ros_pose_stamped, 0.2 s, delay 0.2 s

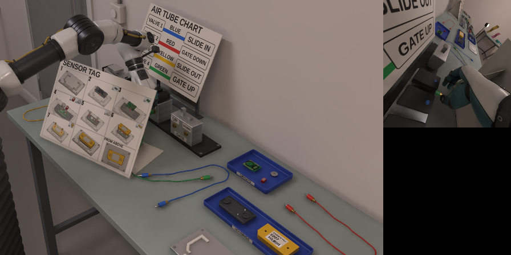R 433 -583 957, 1 -2 -100, -79 -62 0, 21, tips 14 28 124, 24 64 125, 5 64 125, -10 42 57, -22 41 52. Base. Camera -1101 -814 1858, 84 4 -54, 7 -100 4
pose: {position: {x: 0.4328, y: -0.5830, z: 0.9565}, orientation: {x: 0.899, y: -0.437, z: 0.009, w: 0.006}}
gripper: {position: 0.0211}
thumb: {thumb_x: 0.0143, thumb_y: 0.0275, thumb_z: 0.1244}
index: {index_x: 0.0242, index_y: 0.0636, index_z: 0.1246}
middle: {middle_x: 0.0046, middle_y: 0.0637, middle_z: 0.1249}
ring: {ring_x: -0.0101, ring_y: 0.0420, ring_z: 0.0573}
little: {little_x: -0.0220, little_y: 0.0409, little_z: 0.0524}
base: {forward: 0.0000, left: 0.0000, turn_left: 0.000}

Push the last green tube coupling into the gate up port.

pose: {position: {x: 0.4195, y: -0.5765, z: 1.0181}, orientation: {x: 0.891, y: -0.439, z: 0.106, w: 0.050}}
gripper: {position: 0.0268}
thumb: {thumb_x: 0.0147, thumb_y: 0.0261, thumb_z: 0.1245}
index: {index_x: 0.0240, index_y: 0.0670, index_z: 0.1251}
middle: {middle_x: 0.0060, middle_y: 0.0675, middle_z: 0.1252}
ring: {ring_x: -0.0101, ring_y: 0.0409, ring_z: 0.0626}
little: {little_x: -0.0217, little_y: 0.0402, little_z: 0.0577}
